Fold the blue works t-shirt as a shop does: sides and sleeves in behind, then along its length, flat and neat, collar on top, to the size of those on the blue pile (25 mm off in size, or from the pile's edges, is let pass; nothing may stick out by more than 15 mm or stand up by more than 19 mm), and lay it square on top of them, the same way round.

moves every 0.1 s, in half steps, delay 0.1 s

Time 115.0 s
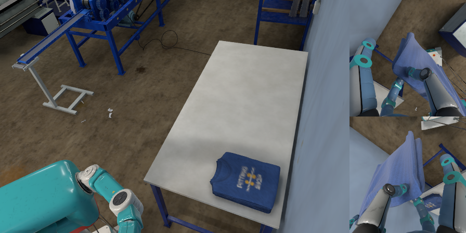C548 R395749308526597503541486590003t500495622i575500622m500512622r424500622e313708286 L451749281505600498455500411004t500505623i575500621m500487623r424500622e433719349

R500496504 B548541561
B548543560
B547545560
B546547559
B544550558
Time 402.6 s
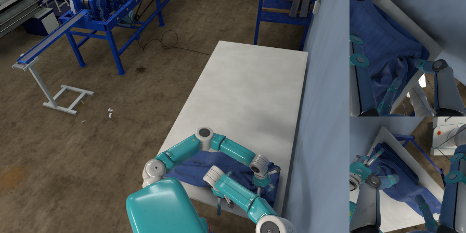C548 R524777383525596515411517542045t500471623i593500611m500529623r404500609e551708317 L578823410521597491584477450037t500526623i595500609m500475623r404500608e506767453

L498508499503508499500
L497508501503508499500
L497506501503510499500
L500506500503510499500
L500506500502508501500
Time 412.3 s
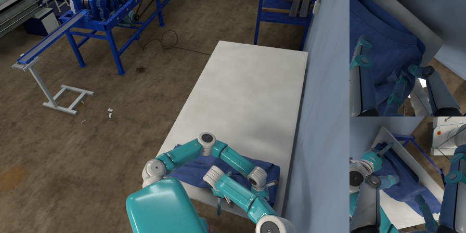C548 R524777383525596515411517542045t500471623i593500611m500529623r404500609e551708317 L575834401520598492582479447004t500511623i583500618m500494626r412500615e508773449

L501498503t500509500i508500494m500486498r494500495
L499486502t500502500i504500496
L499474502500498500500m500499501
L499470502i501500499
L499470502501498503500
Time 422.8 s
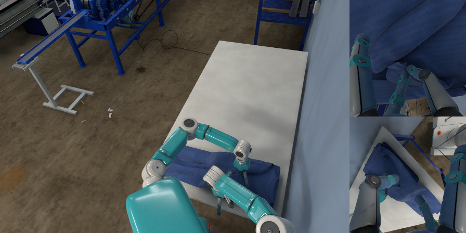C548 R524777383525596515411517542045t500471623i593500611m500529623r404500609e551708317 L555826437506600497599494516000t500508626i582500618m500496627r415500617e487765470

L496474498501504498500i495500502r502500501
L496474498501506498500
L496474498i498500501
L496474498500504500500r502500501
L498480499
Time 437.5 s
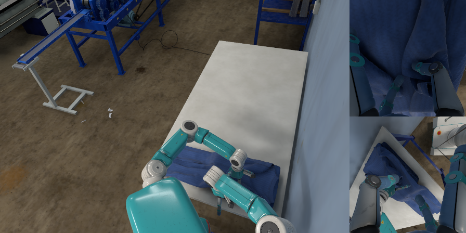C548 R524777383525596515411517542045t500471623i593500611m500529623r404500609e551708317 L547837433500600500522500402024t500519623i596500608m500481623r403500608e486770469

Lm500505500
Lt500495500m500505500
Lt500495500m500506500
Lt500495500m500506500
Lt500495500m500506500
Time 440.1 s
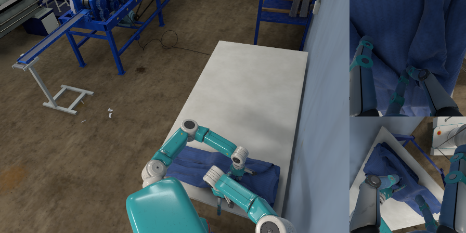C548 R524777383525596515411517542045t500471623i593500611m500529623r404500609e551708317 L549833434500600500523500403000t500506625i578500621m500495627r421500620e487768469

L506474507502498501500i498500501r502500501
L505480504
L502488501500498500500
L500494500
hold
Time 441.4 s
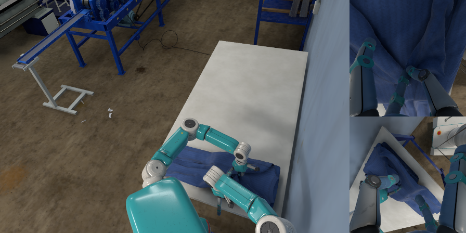C548 R524777383525596515411517542045t500471623i593500611m500529623r404500609e551708317 L552827437500600500526500404000t500506625i575500622m500495627r424500622e488766469

L517490511501496498500
L517490511502496501500
L517488511502496501500
L517488511501496498500
L517488511501496498500
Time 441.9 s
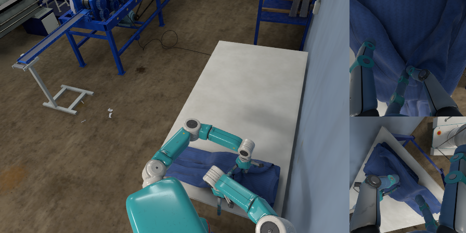C548 R524777383525596515411517542045t500471623i593500611m500529623r404500609e551708317 L557826440500600501530501405000t500506625i575500622m500495627r424500622e491765467

L517490511501496498500
L516494513503494499500
L517500516503494499500
L518502514503494499500
L520500515503494499500
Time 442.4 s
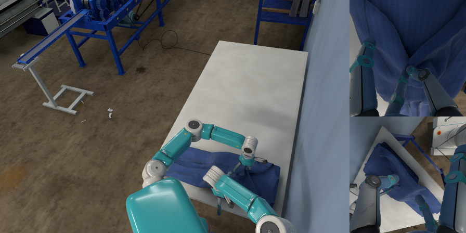C548 R524777383525596515411517542045t500471623i593500611m500529623r404500609e551708317 L562825444501600502535502406000t500506625i575500622m500495627r424500622e494764465

L519500516503494499500
L518500514501494498500
L518500514502494496500
L517500516503496497500
L513502516503496499500
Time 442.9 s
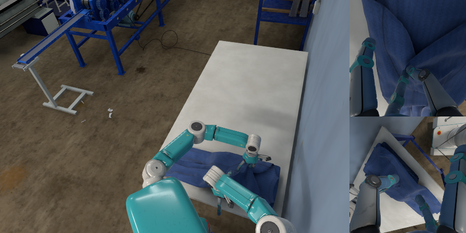C548 R524777383525596515411517542045t500471623i593500611m500529623r404500609e551708317 L568826448502600504540503408000t500506625i575500622m500495627r424500622e497765463

L509502515503494499500
L507502514
L507500514501496498500
L507500514501496498500
L507502514501496498500
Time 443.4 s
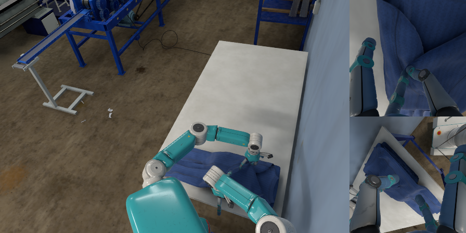C548 R524777383525596515411517542045t500471623i593500611m500529623r404500609e551708317 L571827453503600506544504410000t500506625i575500622m500495627r424500622e499766461

hold
L499496502502498501500
hold
L500496500500500500500
hold
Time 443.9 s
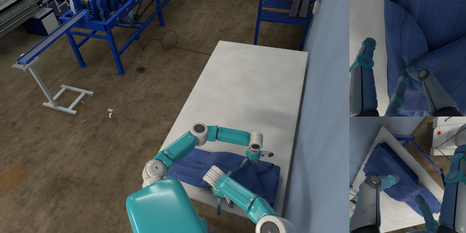C548 R524777383525596515411517542045t500471623i593500611m500529623r404500609e551708317 L572828455503600507546505411000t500506625i575500622m500495627r424500622e500766460

hold
hold
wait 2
L494486489
L489476480
L486472477497500501500
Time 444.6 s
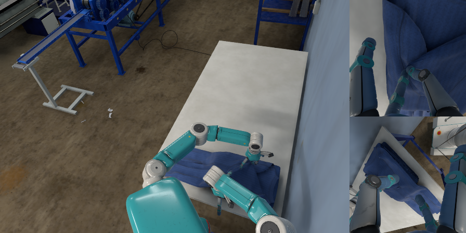C548 R525777383525596515411517542045t500471623i593500611m500529623r404500609e551708317 L572827453503600506546504411000t500506625i575500622m500495627r424500622e499766460

L486472475
L488472476
L488474476
L486478475497500501500
L485484472
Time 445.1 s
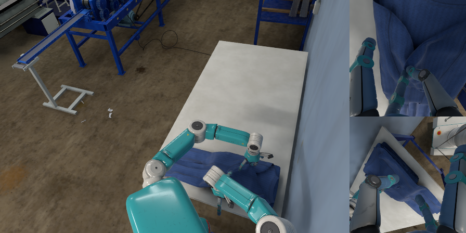C548 R524777383525596515411517542045t500471623i593500611m500529623r404500609e551708317 L569820447502600505546503411000t500506625i575500622m500495627r424500622e498763462

L483488472497500501500
L483488472
L483488472497500501500
L485488472497500501500
L485488472
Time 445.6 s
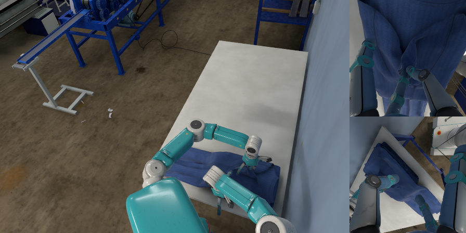C548 R524777383525596515411517542045t500471623i593500611m500529623r404500609e551708317 L565818439501600502546502411000t500506625i575500622m500495627r424500622e497761463

L485490472497500501500
L484496470
L484504470497500503500
L483508472497500503500
L483508472496500500500
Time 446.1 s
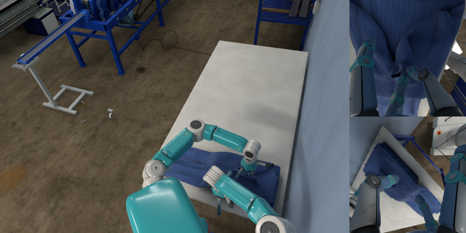C548 R524777383525596515411517542045t500471623i593500611m500529623r404500609e551708317 L561818431500600500546500411000t500506625i575500622m500495627r424500622e497762463

L485508472496500500500
L485506472
L483508472497500501500
L483508472497500501500e503502497
L485512474497500503500
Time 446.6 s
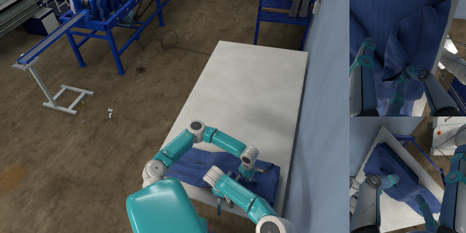C548 R524777383525596515411517542045t500471623i593500611m500529623r404500609e551708317 L557821424499600497546498411000t500506625i575500622m500495627r424500622e496764463

L488516476
L488520478496500500500
L488518478
L488518478497500501500
L488520476497500501500
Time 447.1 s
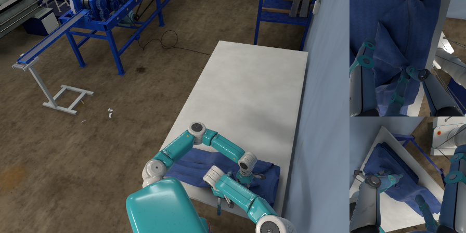C548 R524777383525596515411517542045t500471623i593500611m500529623r404500609e551708317 L554827417498600494546496411000t500506625i575500622m500495627r424500622e497767462

L490518481497500501500
L491516485497500501500
L492516488
L492514488497500501500
L495506491
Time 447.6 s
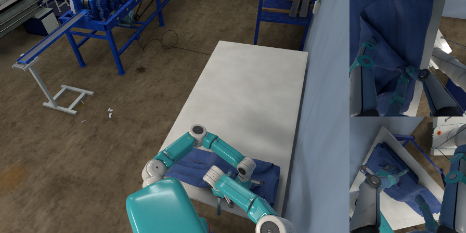C548 R524777383525596515411517542045t500471623i593500611m500529623r404500609e551708317 L552833413497600492546495411000t500506625i575500622m500495627r424500622e497771461

hold
hold
hold
Lt500486491
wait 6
L499496497
L500496496t500492494i504500498m500517490r496500498
L500496496t500506498i512500494m500498497r488500494
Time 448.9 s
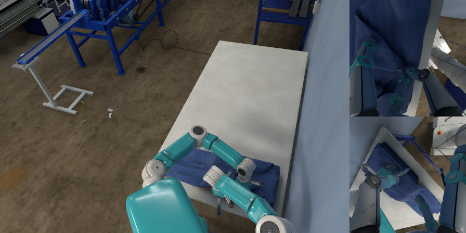C548 R524777383525596515411517542045t500471623i593500611m500529623r404500609e551708317 L552833412496600491546494411000t500505624i575500622m500496627r424500622e497771461

L498496495t500518499i516500491m500482497r485500491
L499496493t500520500i513500491m500478496r487500491
Lt500516500m500479497
L500496496t500506500i504500497m500488499r495500496
L500494496
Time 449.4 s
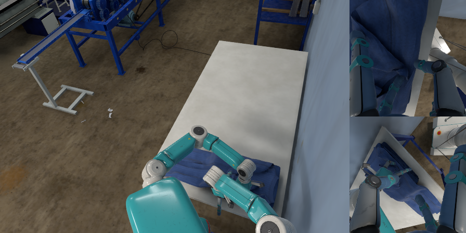C548 R524777383525596515411517542045t500471623i593500611m500529623r404500609e551708317 L552833411496600492546494411035t500525623i589500614m500477622r411500615e498772460

L500486496501498498500i504500496m500499501
L497478497i503500497
L498474499503498499500i503500497r497500497
L498474499i502500498r497500497
L499472497502498501500
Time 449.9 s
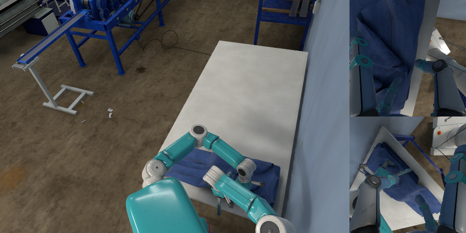C548 R524777383525596515411517542045t500471623i593500611m500529623r404500609e551708317 L552829410497600493547495412037t500526623i591500613m500475623r408500612e498770460

L499472497r495500496
L499474497503496499500i504500497
L499472502501494498500
L504460521500488496500
L510452543499480493500i503500497
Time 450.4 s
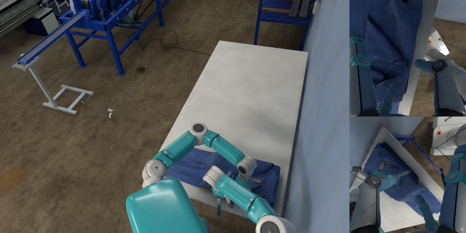C548 R524777383525596515411517542045t500471623i593500611m500529623r404500609e551708317 L552822410498600494551495414037t500526623i593500612m500475623r405500609e499766461

L511448552499476493500i503500497
L513446553499474493500i503500497
L512446550499474493500
L513446553497474492500
L513446553497474490500
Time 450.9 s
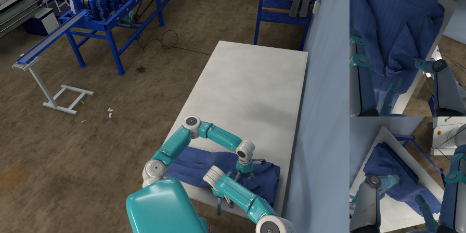C548 R524777383525596515411517542045t500471623i593500611m500529623r404500609e551708317 L556809425507599493569490428037t500526623i593500611m500475623r404500609e492759467

L511446552499474491500
L512446550499474493500
L511450548499476493500
L508468529500486496500
hold
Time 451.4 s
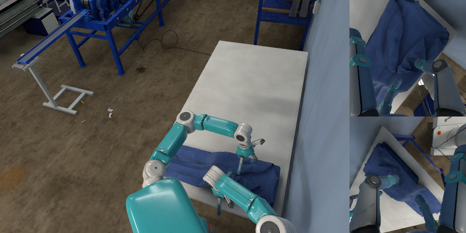C548 R524777383525596515411517542045t500471623i593500611m500529623r404500609e551708317 L560795439516598494583483446037t500526623i593500611m500475623r404500609e486753471

hold
hold
L483518500499492502500
L470540499500486506500
L466548499501484507500
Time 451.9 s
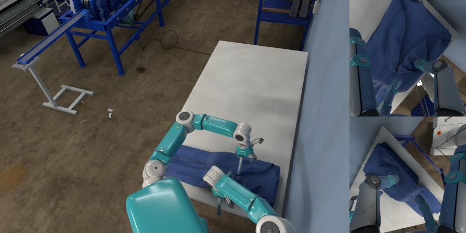C548 R524777383525596515411517542045t500471623i593500611m500529623r404500609e551708317 L558798439515599494585484450037t500526623i593500611m500475623r404500609e485753471

L468546500501482507500
L466548499500482506500
L466548499500484506500
L466546499500484506500
L468542498501484507500
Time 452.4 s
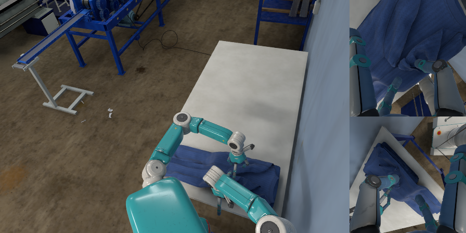C548 R524777383525596515411517542045t500471623i593500611m500529623r404500609e551708317 L549812439509600496593490464037t500526623i593500611m500475623r404500609e480759474

L481524499500490504500
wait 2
L498496499
L498498499t500497500m500503500
L498502499499492502500t500497499i503500498m500505498
L499506497499486502500t500498500i503500497m500502500
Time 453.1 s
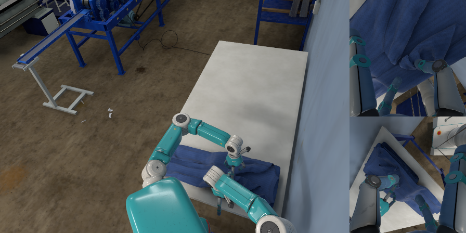C548 R524777383525596515411517542045t500471623i593500611m500529623r404500609e551708317 L545818439507600497595492470036t500525623i593500611m500475623r404500609e478761475

L499508497499484502500t500497499i502500498m500505498
L499508497500482500500t500499500m500501500
L498506499502482501500t500495498i499500501m500507497r501500501
L498506499501482503500t500501501i501500499m500498501r500500499
L501508498499482502500
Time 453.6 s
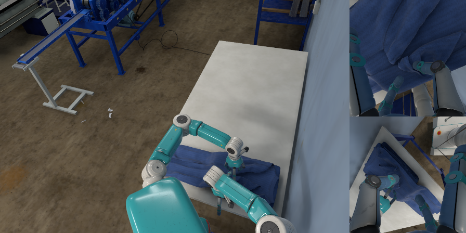C548 R524777383525596515411517542045t500471623i593500611m500529623r404500609e551708317 L545820438506600498599494485027t500521622i595500609m500481622r404500609e479763474

L499508497499482502500
L499508497500482500500r498500498
L499508497500482500500r498500498
L499508497499484502500r498500498
L498508499499484502500
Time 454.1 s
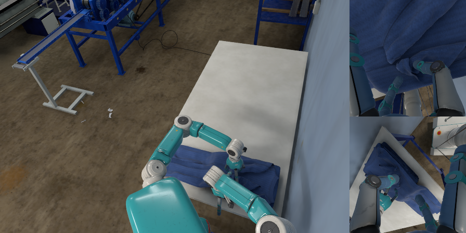C548 R524777383525596515411517542045t500471623i593500611m500529623r404500609e551708317 L545824438505600498600495503031t500522623i596500608m500478623r407500612e480765474

L498508499499482502500r498500498
L498506499500482500500r496500496
L499506497500482500500
L499508497499482502500
L499508497499482502500e505500498
